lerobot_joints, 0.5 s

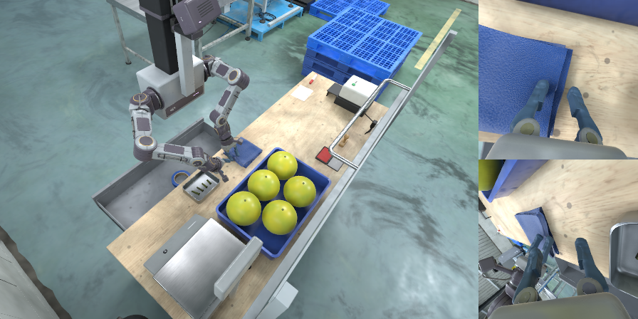R joints 94 42 72 93 38 -25 -28, 431 -97 983, 3 67 -74, -3 -74 -67, 51. L joints 109 -8 51 100 57 17 12, 406 17 936, 51 2 -86, -7 -99 -7, 30. Torso joints 548. Base. Camera 928 -728 2069, -34 52 -79, 78 62 7
{"right_j1.pos": 93.8, "right_j2.pos": 42.5, "right_j3.pos": 72.2, "right_j4.pos": 93.1, "right_j5.pos": 38.4, "right_j6.pos": -25.2, "right_j7.pos": -28.2, "right_grip.pos": 71, "left_j1.pos": 109.1, "left_j2.pos": -8.4, "left_j3.pos": 51.4, "left_j4.pos": 100.3, "left_j5.pos": 56.5, "left_j6.pos": 17.4, "left_j7.pos": 11.9, "left_grip.pos": 41, "t1.pos": 548.0, "forward.pos": 0.0, "left.pos": 0.0, "turn_left.pos": 0.0}

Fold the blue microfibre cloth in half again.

{"right_j1.pos": 93.7, "right_j2.pos": 42.5, "right_j3.pos": 72.2, "right_j4.pos": 93.1, "right_j5.pos": 38.4, "right_j6.pos": -25.2, "right_j7.pos": -28.2, "right_grip.pos": 71, "left_j1.pos": 115.0, "left_j2.pos": -10.9, "left_j3.pos": 57.7, "left_j4.pos": 99.8, "left_j5.pos": 61.1, "left_j6.pos": 10.6, "left_j7.pos": 14.0, "left_grip.pos": 41, "t1.pos": 548.1, "forward.pos": 0.0, "left.pos": -0.1, "turn_left.pos": 0.0}
